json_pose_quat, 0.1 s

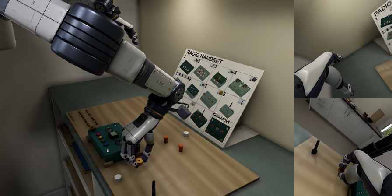R 334 -447 67, 0 0 -100, -99 11 0, 15, tips 15 29 124, 24 59 125, 6 59 125, -9 40 61, -21 40 54. L 664 167 268, 0 0 -100, -100 1 0, 96, tips 15 12 123, 21 -106 124, 4 -106 125, -13 -106 122, -28 -104 102. Base. Camera 21 -934 509, 53 75 -39, 82 -58 0
{"right": {"position": [0.334, -0.447, 0.067], "rotation": [0.003, -0.667, 0.745, 0.000], "gripper": 0.015, "thumb": [0.015, 0.029, 0.124], "index": [0.024, 0.059, 0.125], "middle": [0.006, 0.059, 0.125], "ring": [-0.009, 0.040, 0.061], "little": [-0.021, 0.040, 0.054]}, "left": {"position": [0.664, 0.167, 0.268], "rotation": [0.002, -0.704, 0.710, 0.000], "gripper": 0.096, "thumb": [0.015, 0.012, 0.123], "index": [0.021, -0.106, 0.124], "middle": [0.004, -0.106, 0.125], "ring": [-0.013, -0.106, 0.122], "little": [-0.028, -0.104, 0.102]}, "base": [0.000, 0.000, 0.000]}

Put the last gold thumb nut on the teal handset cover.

{"right": {"position": [0.316, -0.403, 0.093], "rotation": [0.003, -0.790, 0.613, 0.000], "gripper": 0.000, "thumb": [0.016, 0.039, 0.121], "index": [0.023, 0.053, 0.124], "middle": [0.006, 0.056, 0.123], "ring": [-0.009, 0.040, 0.059], "little": [-0.021, 0.040, 0.053]}}
